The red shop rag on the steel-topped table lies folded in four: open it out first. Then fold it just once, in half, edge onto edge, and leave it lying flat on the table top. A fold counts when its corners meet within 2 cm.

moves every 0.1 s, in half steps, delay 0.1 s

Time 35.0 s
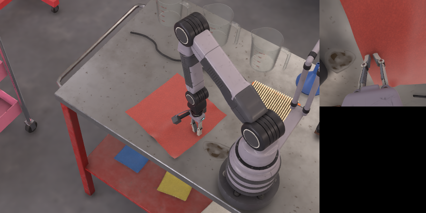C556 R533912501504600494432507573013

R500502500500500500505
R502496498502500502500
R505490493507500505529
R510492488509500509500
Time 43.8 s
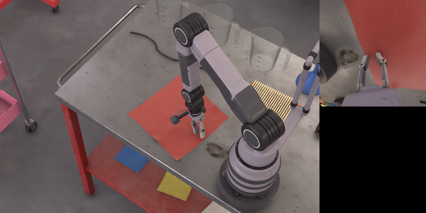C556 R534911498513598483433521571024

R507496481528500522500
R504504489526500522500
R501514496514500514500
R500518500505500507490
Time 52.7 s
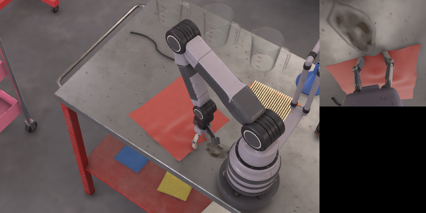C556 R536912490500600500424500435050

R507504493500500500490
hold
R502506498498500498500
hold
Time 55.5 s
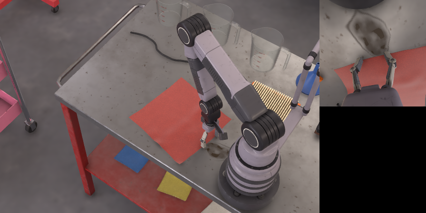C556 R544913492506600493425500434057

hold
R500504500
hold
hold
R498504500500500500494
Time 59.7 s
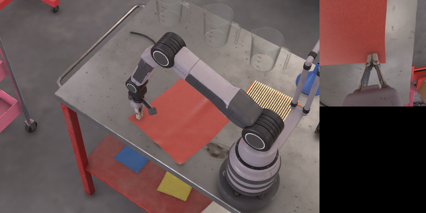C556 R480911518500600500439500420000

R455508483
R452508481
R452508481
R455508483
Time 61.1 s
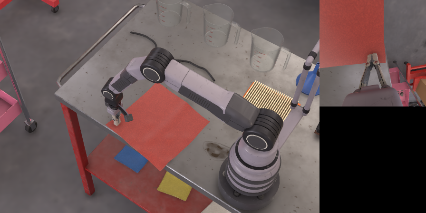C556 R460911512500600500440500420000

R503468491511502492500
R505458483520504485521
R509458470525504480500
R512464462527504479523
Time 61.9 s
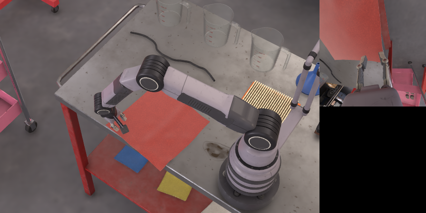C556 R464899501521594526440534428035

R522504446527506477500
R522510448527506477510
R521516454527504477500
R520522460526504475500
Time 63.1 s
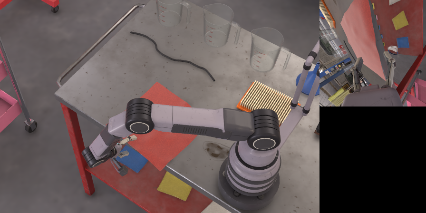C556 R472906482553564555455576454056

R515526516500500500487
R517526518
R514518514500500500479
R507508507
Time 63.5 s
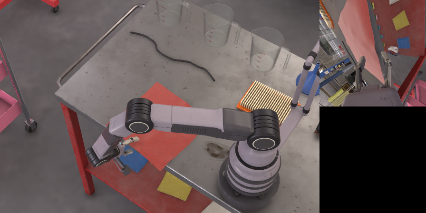C556 R474911485553564555455577454040

R502502502500500500477
R500498502496500503500
R503494504495500505479
R505492505491500508500
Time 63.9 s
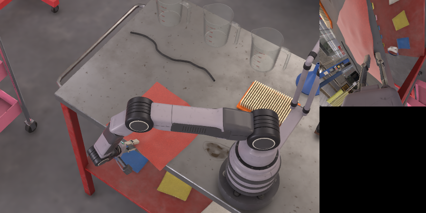C556 R475911486553566554454575453013

R507494505491500509500
R505496505493500507500
R503498504495500505500
R502498502
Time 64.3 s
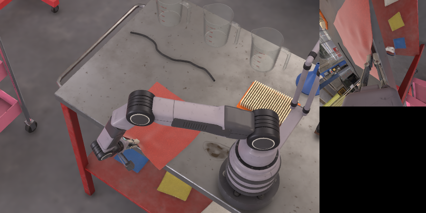C556 R476910487549571550450570449002

hold
hold
hold
R508492509467502520500
R517482518433504539500
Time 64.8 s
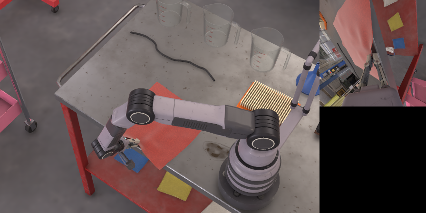C556 R476910487549572550450570449002

R523472527420508545500
R530472536427510540500
R548470557441510534500
R571470578451508532500
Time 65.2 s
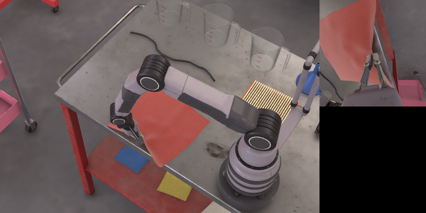C556 R481905492525597506433522429002

R593474597457508533500
R609482610463508536500
R611496610467508544500
R606510604469506549500
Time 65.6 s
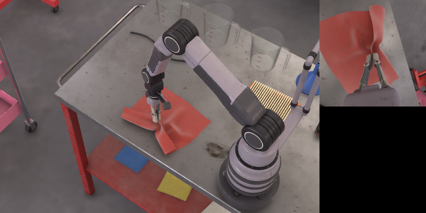C556 R499900511500597475428483433002

R597524598470506555500
R587540587471504559500
R567542566476502552500
R536526535489502530500
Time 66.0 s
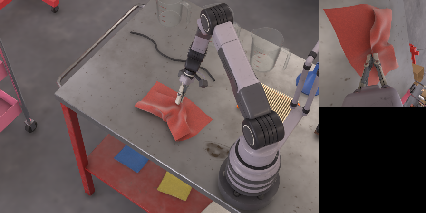C556 R520905532464582456440443444002

R512508510
hold
hold
hold
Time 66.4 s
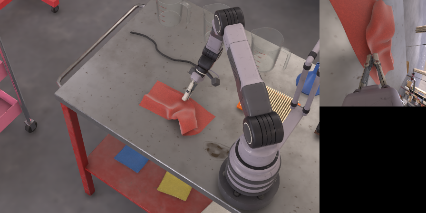C556 R525908536453574453448433447002

hold
R503502508498498502500
R508504515496498503500
R511506516494500503500
R511506516
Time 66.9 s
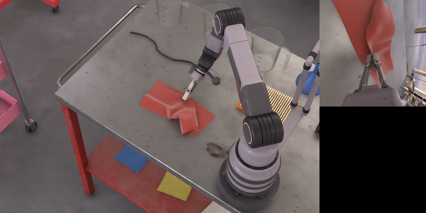C556 R526908537452574452449432447002

R508504511498500502500
hold
hold
hold
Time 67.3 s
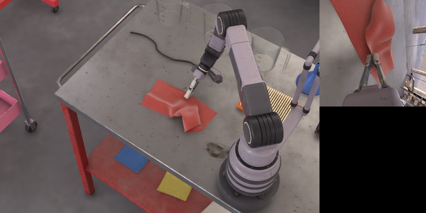C556 R528909539451572450450431449002

R495494497500500500516
R493488493500500500528
R498486498504500497500
R505486505505500495533
R511480508507500493500
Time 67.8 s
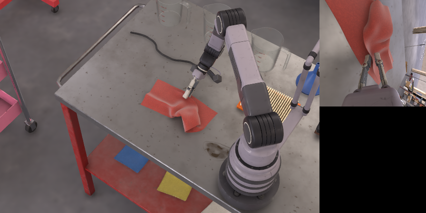C556 R527907539452573451449431448015

R515474504507502493500
R515472495505514493500
R516476487505526491500
R517482479505532491500
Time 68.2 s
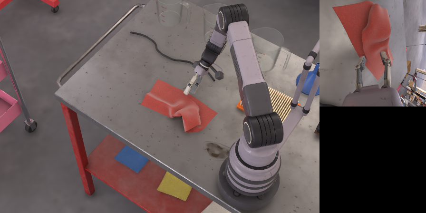C556 R529902539454577456444436447040

R516486473505532491500
R519490467505532491500
R520492462505532491500
R523496454503532491500
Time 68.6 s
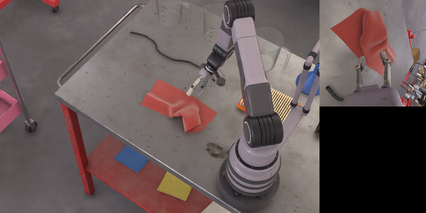C556 R533899534450581470429442460040

R524500448503532491500
R527502441505532491500
R528506435505532491500
R529510427503532491500
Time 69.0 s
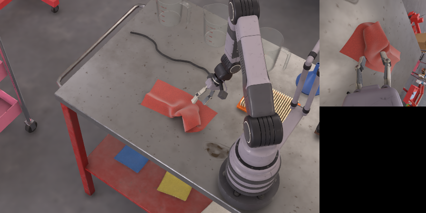C556 R538899523450585484418447476040

R529512427503530491500
R521510452503520493500
hold
hold
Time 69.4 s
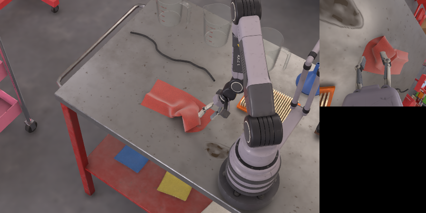C556 R543901510453588496412452492040

hold
hold
R483518505500506502506
R467534509499510506504
R462536506499508506500
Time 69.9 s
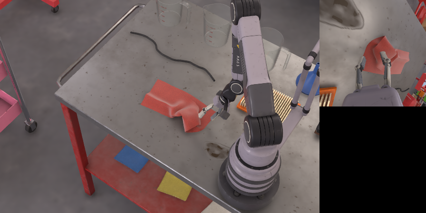C556 R542903510452588497412452494041

R468528501500504502496
R474516500
R480508499500500500500
R488502500
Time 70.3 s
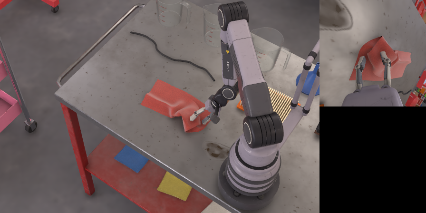C556 R535909511450587499413450497040

hold
hold
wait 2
R498500500500500500497
R496498501500500500505
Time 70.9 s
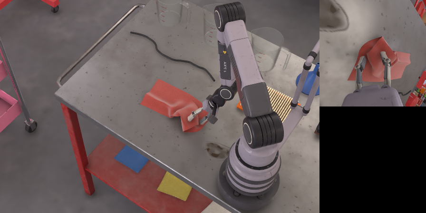C556 R533909511450587498413450497040

R492498499500500502500
R492498499499500506495
R494492499498500514500
R500484500500500524494
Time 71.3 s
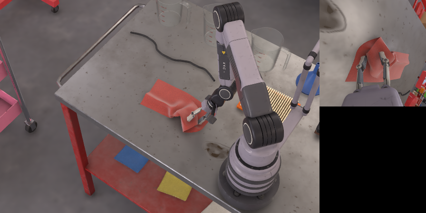C556 R532908511449586498414449497032

R502480500499500529500
R504482499499500529495
R502484500499500529500
R500486500499500529500
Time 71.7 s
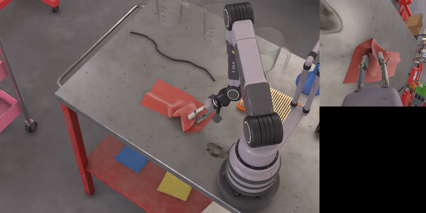C556 R532905511434575498425434497023

R498492500499500518500
hold
R500500500
hold
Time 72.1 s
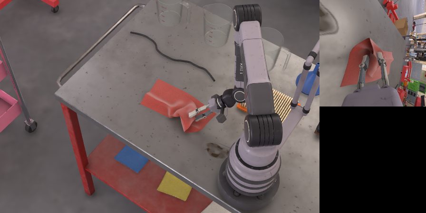C556 R532903511425566498434425498022

R500500500498502502500
R500500502489508506500
R500500502481516509500
R503500504476520512500
R503500504476522514495
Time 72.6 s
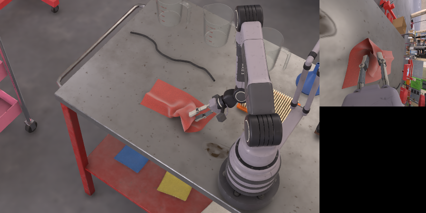C556 R532903511422563497437422507022

R503502504476522514500
R502502502476520512490
R504504499483512507500
R504506499494506503500
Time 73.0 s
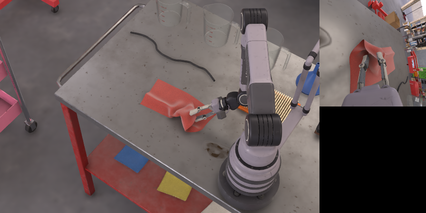C556 R533903512416554499448420529022

hold
hold
hold
hold
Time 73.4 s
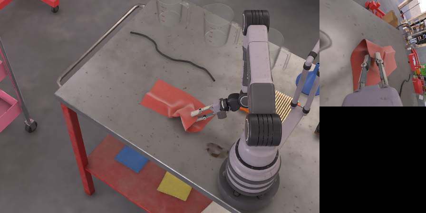C556 R533904512415553500450420532012

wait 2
R498502498500500500494
R495504497500500500494
R495504497500500500494
hold
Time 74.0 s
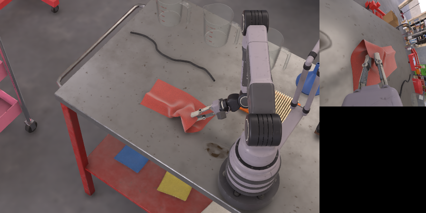C556 R533905511415553500450420532006

hold
R502498500500498498500
R506490499504492489500
R510482496507484481500
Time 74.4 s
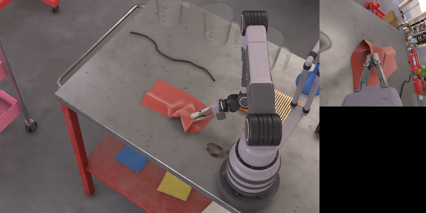C556 R533905511416554500449420532003

R514478496510480476500
R515478495510478474500
R516478499510478474500
R516478499510480474500
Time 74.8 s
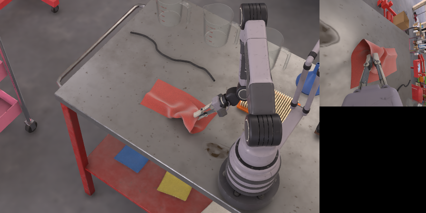C556 R535901510425566493434428520003

R519478503510480474500
R521478503510480474500
R523478504510480474500
R523480504508480474500
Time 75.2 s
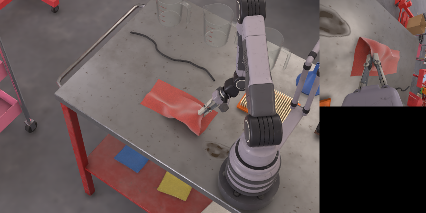C556 R539896511440580489420441505003

R515488506505488483500
hold
hold
hold
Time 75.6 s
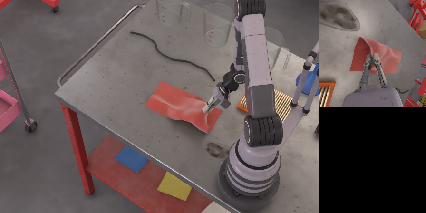C556 R542893511452587487413451495003

hold
R513504520501486506500
R526512538502472510500
R534520545502466512500
R533526539502466512500
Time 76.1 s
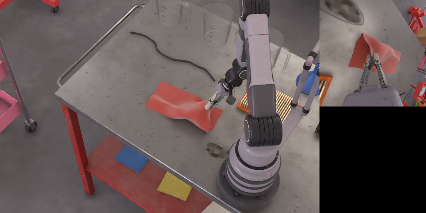C556 R546895516450585482417447484003

R530534534502466512500
R527542530502464512500
R524550524502466512500
R519550519502468512500
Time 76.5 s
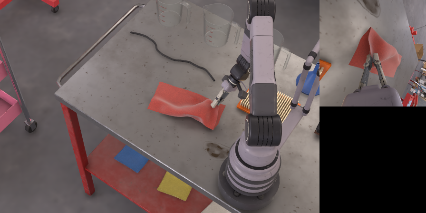C556 R552902523449581470428441464003

R512534510501480508500
R505514503502492502500
hold
hold
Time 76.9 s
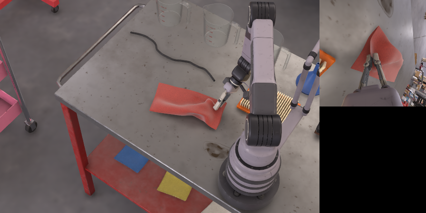C556 R554908525450579465435439455003

hold
R502494502495498507500
R503488504490496512510
R500484502490496514500
R495484497492496511520
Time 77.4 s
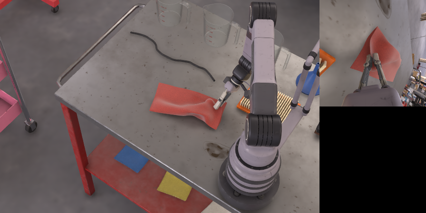C556 R554907525447576462439435456004

R493486495493498507500
R493490495
R495494497500500502500
hold
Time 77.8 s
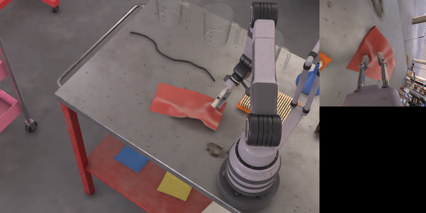C556 R553904524444571457443429458024

R500500500
hold
R500498502500500498504
R501488508496496490500
R501480518493492483505
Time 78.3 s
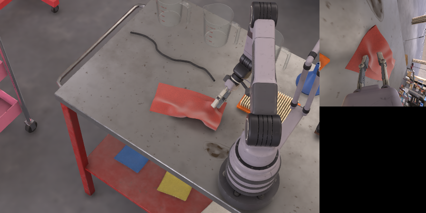C556 R553904524443571458443429458025

R501486532493492479500
R498498541490492477500
R492516540487494480500
R485528531485496484500
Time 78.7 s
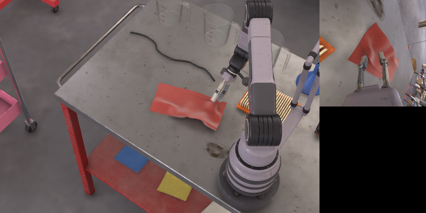C556 R553901530456575451436435458029

R482532511484498488500
R483526493484500490500
R484516478489502496500
R486508474494502499500
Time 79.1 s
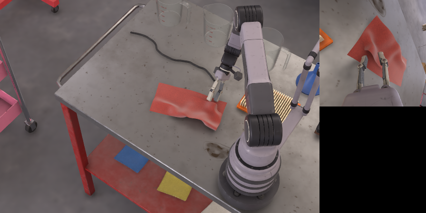C556 R550907533464573441431437464029

R489504482
hold
hold
hold
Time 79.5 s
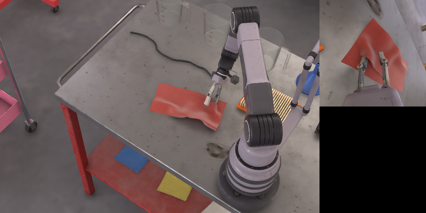C556 R548908530464571440430436467029

R500500498500500502494
R499500494500500502482
R501500496
R504498501500500500477
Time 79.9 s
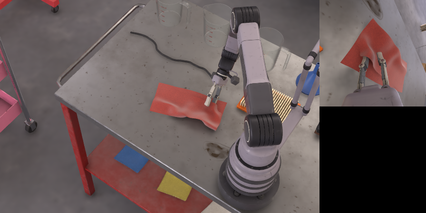C556 R548908529463571440431436467019

R507498505
R505498505
R503496506500496502500
R501494504503494506500
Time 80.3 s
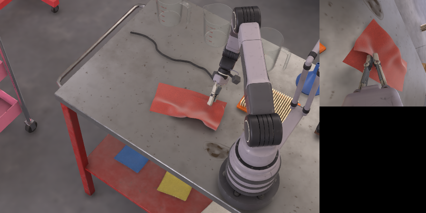C556 R549908530463571440431436467002

R499488504506490509500
R498486502506486511500
R498488502505490507500
R498496502503496504500
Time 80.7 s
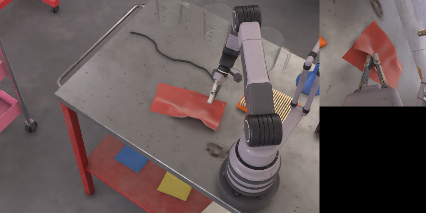C556 R549905530464571439438433459002

hold
R500500500
hold
R502500502500498500500
R506504513500494502500
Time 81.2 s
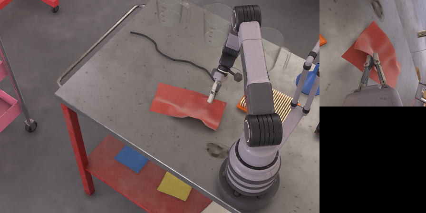C556 R549905531463571440439433458002

R512506522503488506500
R513510528503484506500
R513516528503484506500
R510520523503484506500
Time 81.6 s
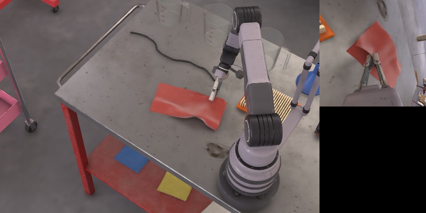C556 R551906535466571438444432453002

R509518517503484506500
R506510509503490504500
hold
hold
